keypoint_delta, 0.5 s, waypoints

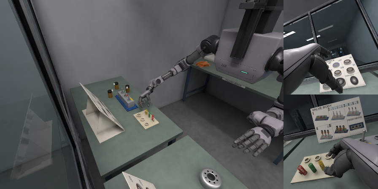R 29 718 940, 13 67 -73, -98 -2 -19, 37, tips 15 21 124, 23 72 125, 5 73 125, -11 40 66, -27 37 59. L 405 506 390, -79 58 -21, 41 75 51, 96, tips 15 12 123, 26 -105 124, 5 -106 125, -16 -106 122, -40 -102 103. Base. Camera 786, 0 54 84, 100 0 0

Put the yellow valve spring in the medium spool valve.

R508527468492499497509499500t500505500i500495500m500495500r500500500l500501500 L500500499501500501501499501
